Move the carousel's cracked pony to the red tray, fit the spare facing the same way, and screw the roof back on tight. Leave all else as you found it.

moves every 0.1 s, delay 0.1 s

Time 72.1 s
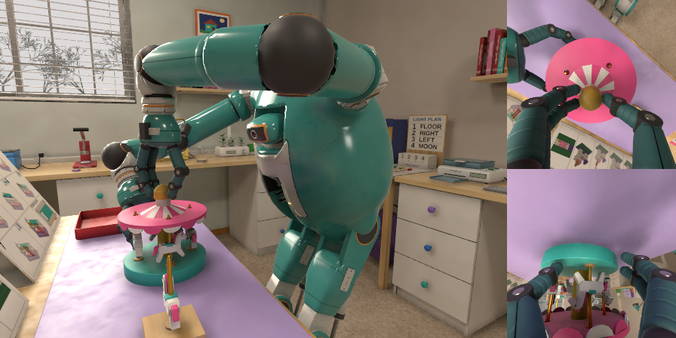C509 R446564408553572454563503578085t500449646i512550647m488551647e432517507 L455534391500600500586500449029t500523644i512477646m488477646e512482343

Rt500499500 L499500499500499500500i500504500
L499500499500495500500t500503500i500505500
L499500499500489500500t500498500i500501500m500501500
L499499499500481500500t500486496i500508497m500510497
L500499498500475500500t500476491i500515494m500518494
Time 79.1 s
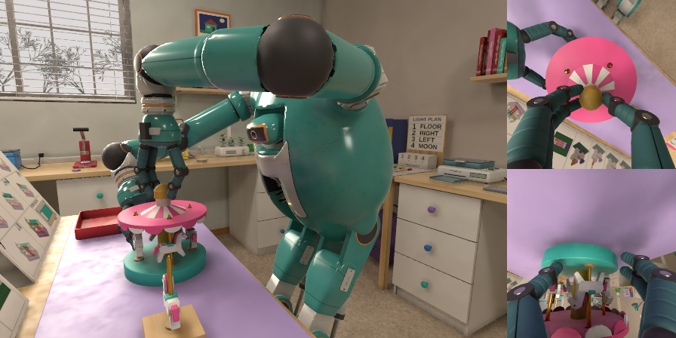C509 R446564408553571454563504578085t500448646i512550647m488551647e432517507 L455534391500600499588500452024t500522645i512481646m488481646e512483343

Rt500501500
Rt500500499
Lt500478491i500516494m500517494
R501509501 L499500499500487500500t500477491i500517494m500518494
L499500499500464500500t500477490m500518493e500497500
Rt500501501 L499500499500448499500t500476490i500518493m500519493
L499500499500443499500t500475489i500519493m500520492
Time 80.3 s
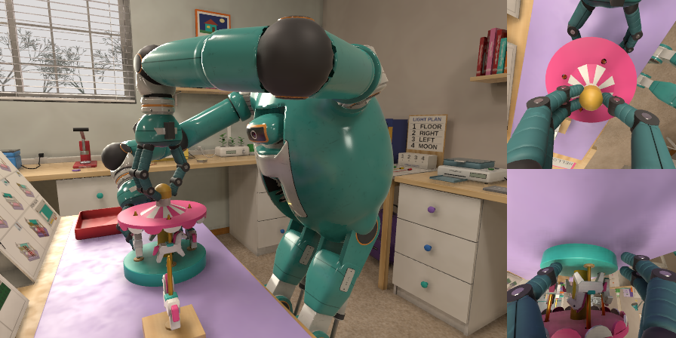C509 R446564407553571454563504578086t500448645i512550647m488551647e432517507 L455534391500600499559501581024t500522645i512481646m488481646e511483343

L500500499501441500500
L500500499501441500500
L500500499500442499500e500498500
L500500499500442499500
L500500499500442499500
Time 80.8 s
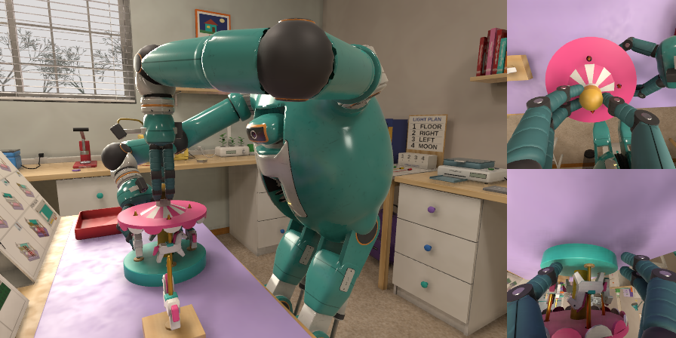C509 R446564407553571454562504578085t500448646i512550647m488551647e432517507 L455534391500600500455500590024t500522645i512481646m488481646e512483343

L500500499500441500500
L500500499500441500500
L500500499500442499500
L500500499500442499500
L500500499500442500500
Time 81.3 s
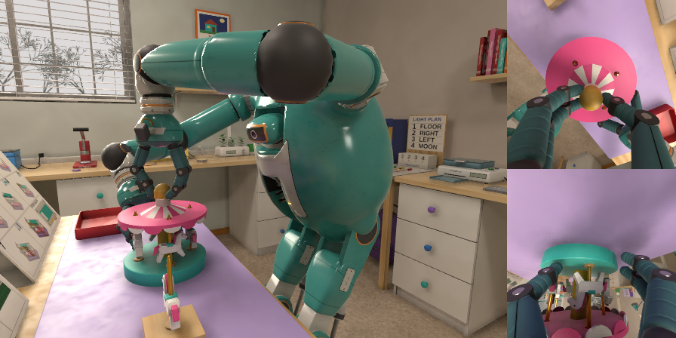C509 R446564407553571454562504578085t500448646i512550647m488551647e432517507 L455534391500600500400500502024t500522645i512481646m488481646e511484343

L500500500500442500500
L500500500500441500500
L500500500500441499500e500499499
L500500500501442499500
Rt500501500 L500500500500442500500
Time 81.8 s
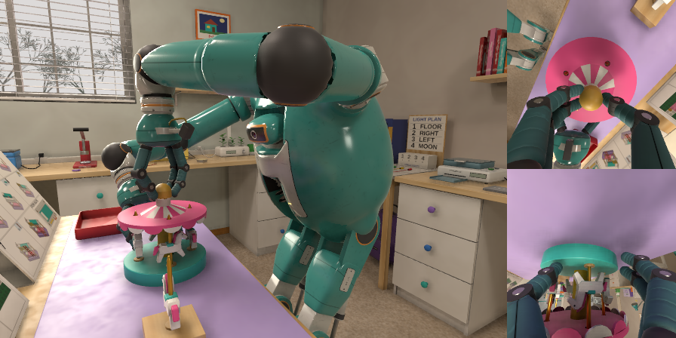C509 R446564407553571454563504578085t500448646i512550647m488551647e432517507 L455534391500600499453500412024t500522645i512481646m488481646e511485343

L500500500500442500500
L500500500500442500500
L500500500500453500500t500486495i500511497m500511497
L499500500500474500500t500501500i500501500m500501500
L499500500501504500500t500502500i500499500m500499500
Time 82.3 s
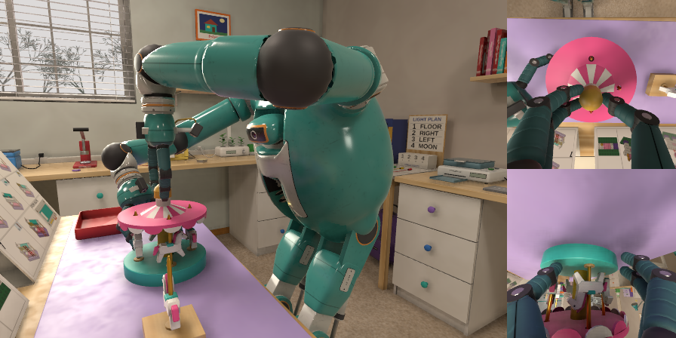C509 R446564407553571454562504578085t500448645i512550647m488551647e432517507 L455534391500600499545499411024t500522645i512481646m488480647e511486343

L499501500501534500500t500502500i500497500m500497500
L500501499500553500500t500502500i500496500m500496500
L500500499500559500500t500504500i500494500m500493500
L499500499500559500500t500504500
L499501499500559500500t500502500
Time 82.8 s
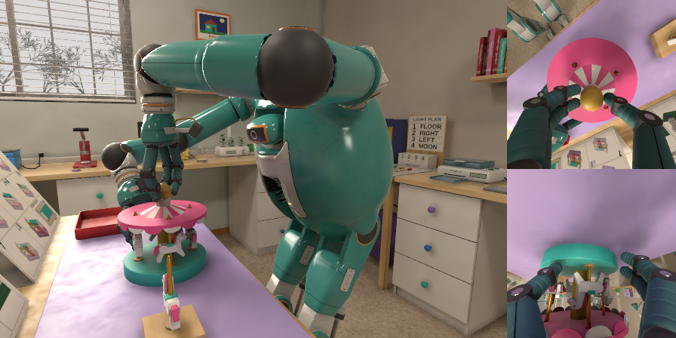C509 R446564407553571454562504578086t500448645i512550647m488551647e432517507 L455533391500600500471500404035t500527646i512476647m488475647e512486343

Rt500502501 L499501500500559501500i500498500m500499500
L499501500500559501500
L499501499500559500500e500495500
L500500499500559500500
L500500499500559501500
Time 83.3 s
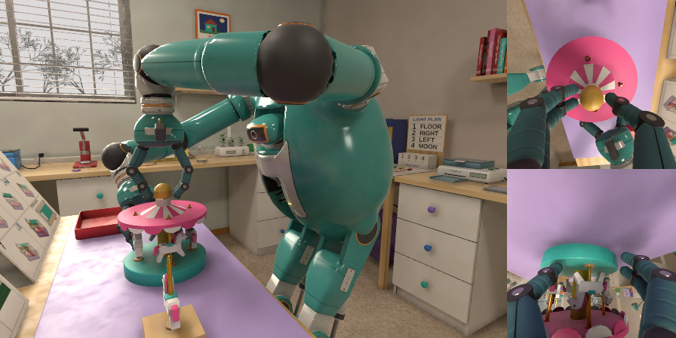C509 R446564407553571454562504578085t500448645i512550647m488551647e432517507 L455534391500600500402500483039t500529646i512473647m488473647e511484343

L499501499500559501500
L499500499500559500500
L499500500500559500500
L499501500500560500500
L499501499500560501500
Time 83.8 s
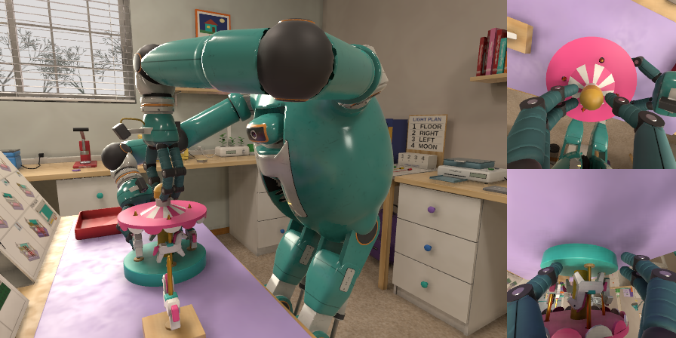C509 R446564407553571454563504578085t500448646i512550647m488551647e432517507 L455534391500600500440500580039t500529646i512473647m488473647e512484343

L500500499500559501500
L500500499500559500500
L499500500500559500500
L499501500500559500500
L500501499500559500500
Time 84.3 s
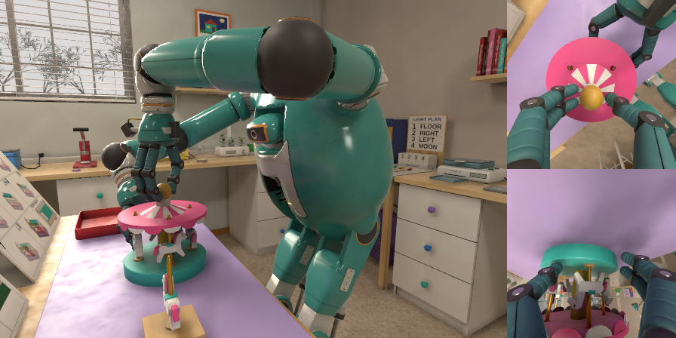C509 R446564407553571454563504578085t500448646i512550647m488551647e432517507 L455533391500600500546500589039t500529646i512473647m488473647e512483343

L500501499500559500500
L499500499500559500500
Rt500501501 L499500500500560500500e500496499
L499501500500560500500
L500501499500559500500
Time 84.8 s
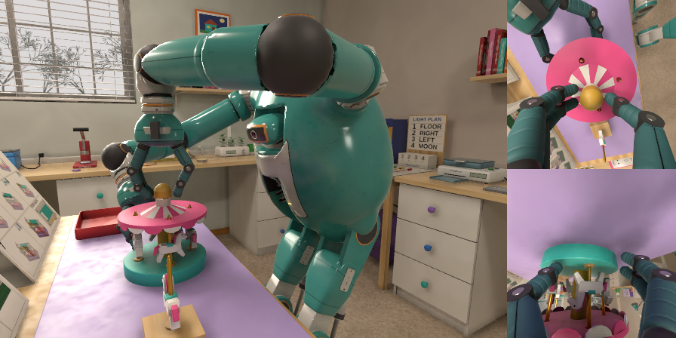C509 R446564407553571454563504578085t500448646i512550647m488551647e432517507 L455534391500600499600500498039t500529646i512473647m488473647e512482343

L500500499500544500500t500495500i500505500m500505500
hold
Lt500495500i500505500m500505500
Rt500501500 L499501499501499500500t500495500i500505500m500505500
Lt500499500i500505500m500505500
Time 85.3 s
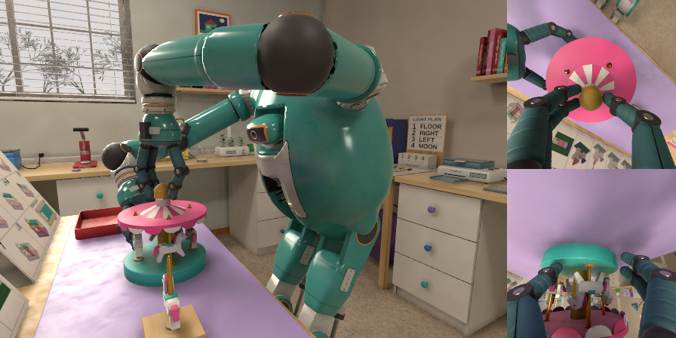C509 R446564407553571454563504578085t500448646i512550647m488551647e432517507 L455534391500600500587500451029t500524646i512478647m488478647e512482343

L499500499500499500500i500502500m500501500
Lt500489496i500507497m500508497
Lt500478491i500514494m500515494
L499501499500487500500t500471486i500520491m500522491
L499500499500464500500t500472487i500520492
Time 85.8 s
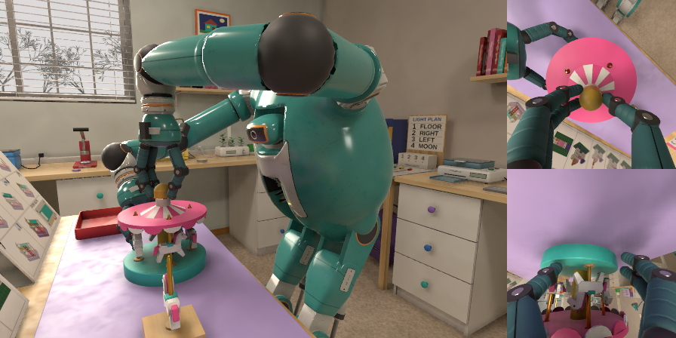C509 R446564407553571454562504578086t500448645i512550647m488551647e432517507 L455534391500600500589500454025t500522645i512480646m488480646e512482343

L499500500500447499500
L499500500500442499500
L499500499500442500500i500519493
L499500499500441500500
L499500499500441500500
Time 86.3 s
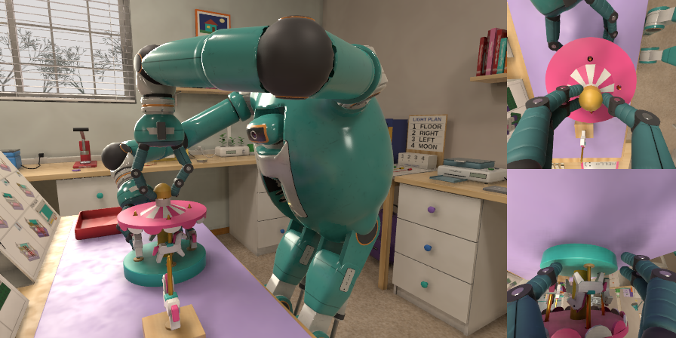C509 R446564407553571454562504578086t500448645i512550647m488551647e432517507 L455534391500600499582500558024t500522645i512481646m488480646e512483343

L499500499500442500500e500497500
L500500499500442499500
L500500499501441499500
L500500499501441500500
L500500499500441500500
